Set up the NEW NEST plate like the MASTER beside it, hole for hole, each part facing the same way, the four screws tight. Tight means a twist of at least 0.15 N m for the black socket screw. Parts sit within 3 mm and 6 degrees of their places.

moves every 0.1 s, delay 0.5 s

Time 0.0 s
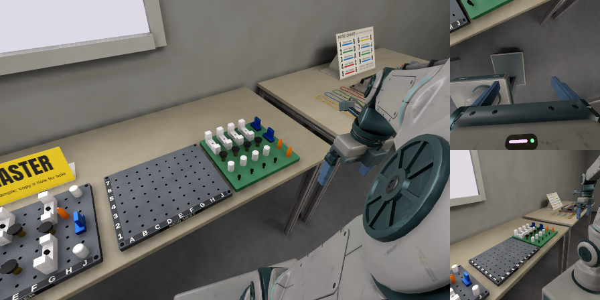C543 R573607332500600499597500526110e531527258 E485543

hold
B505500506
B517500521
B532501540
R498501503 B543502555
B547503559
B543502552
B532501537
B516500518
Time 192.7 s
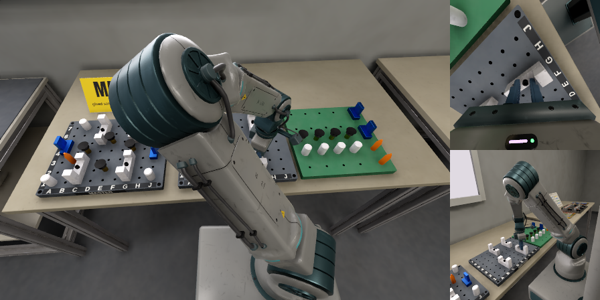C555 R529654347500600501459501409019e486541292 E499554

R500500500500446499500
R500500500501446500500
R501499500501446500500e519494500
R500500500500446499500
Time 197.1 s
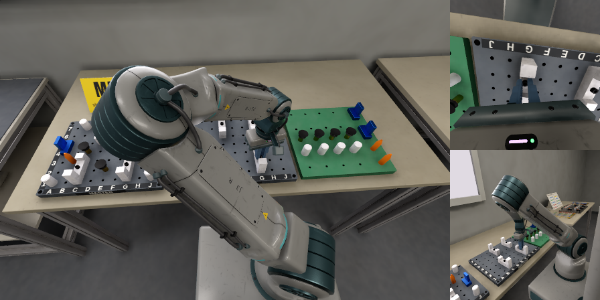C555 R529654347500600500403500476011e473553295 E499554

hold
R500500500500499500514
R500500500500499500509
hold
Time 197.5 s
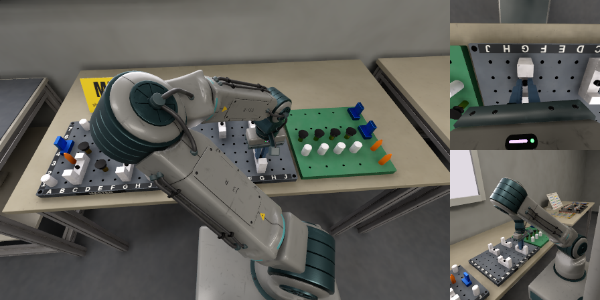C555 R529654347500600500401500483011e471554295 E499554

hold
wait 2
R501499500
R502491500
R505481501
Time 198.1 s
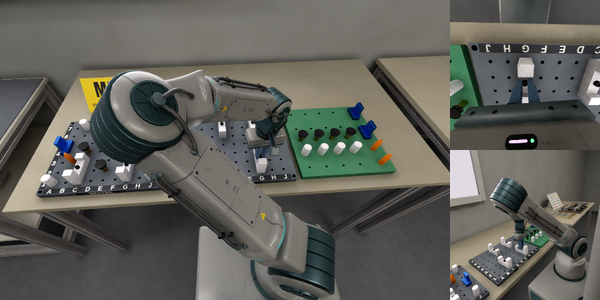C555 R529654347500600500402500483010e471554295 E499554

R516474505
R531473509500501500504
R547479514
R557486517499502500500
R562493519
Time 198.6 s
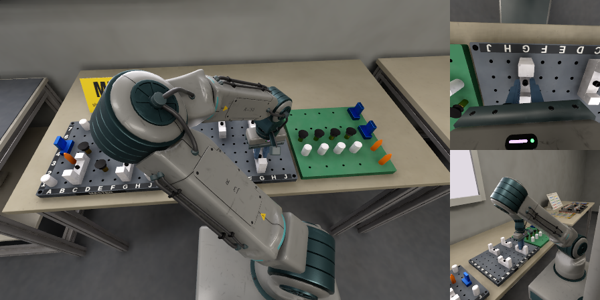C555 R530652347500600500402500482019e472553294 E499554

R563498519500502500500
R563499519501502500500e542506544
R563499519501502499500
R562500519500502499500
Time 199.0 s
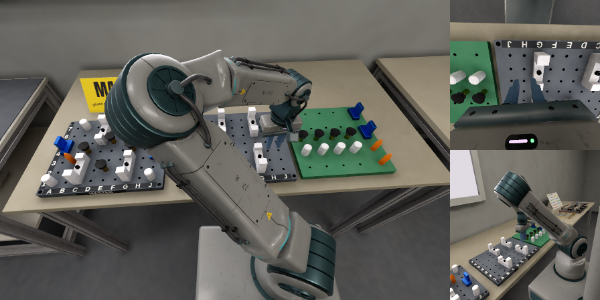C555 R545641351499600500401500483023e483548304 E499554

R563500519500502499500
R563500519501502500500
R562500519501502500500e550519530
R561500519500502499500e550522527
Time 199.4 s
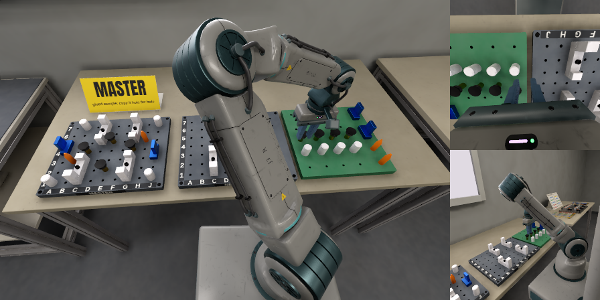C555 R571640359499600500401499486023e502550323 E499554

R560501519500502499500e551523522
R555502517e549522516
R549502514501501500500e545521511
R539503512
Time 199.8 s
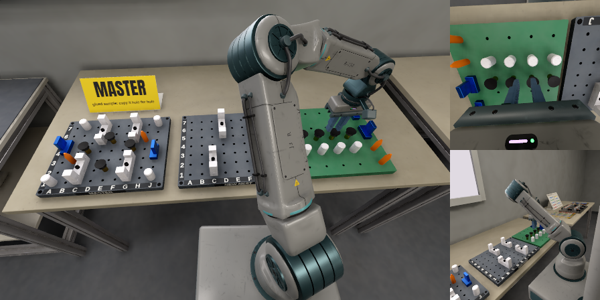C555 R598640367499600500401499489023e523557337 E499554

R531504510501501499500
R521505507
R513506505
R506505503
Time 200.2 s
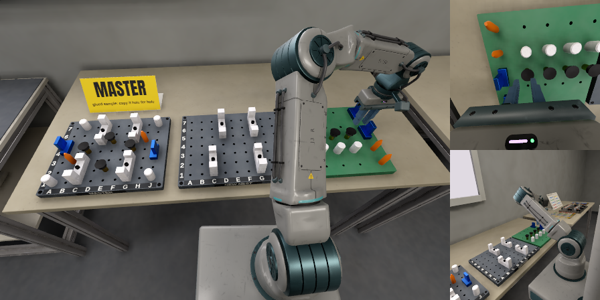C555 R620641374500600499400499492023e539564343 E499554

hold
hold
hold
hold
